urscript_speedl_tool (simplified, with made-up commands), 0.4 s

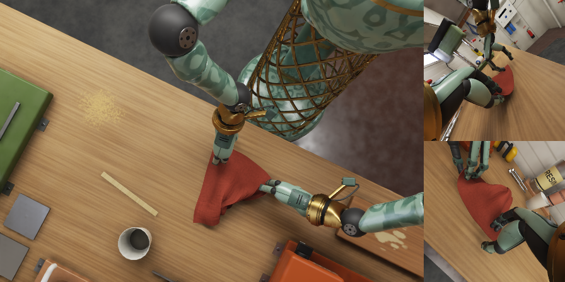R 28 920 95, 5 99 13, -35 14 -93, 35, tips 13 15 104, 18 63 106, 3 63 105. L 128 905 -1, -35 93 13, 87 38 -33, 7, tips 13 -27 104, 18 -46 106, 4 -48 105. Camera 936, -1 99 11, 100 1 0

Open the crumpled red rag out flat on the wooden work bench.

right: speedl(in_tool([0.000, 0.000, 0.000, 0.00, 0.00, 0.00]), a=5)
right: rq_move(137)
right: set_thumb([0.000, 0.000, 0.000])
right: set_index([0.000, 0.000, 0.000])
right: set_middle([0.000, 0.000, 0.000])
left: speedl(in_tool([0.000, 0.000, 0.000, 0.00, 0.00, 0.00]), a=5)
left: rq_move(255)
left: set_thumb([-0.002, -0.013, 0.000])
left: set_index([0.000, 0.012, -0.005])
left: set_middle([0.000, 0.014, 0.001])
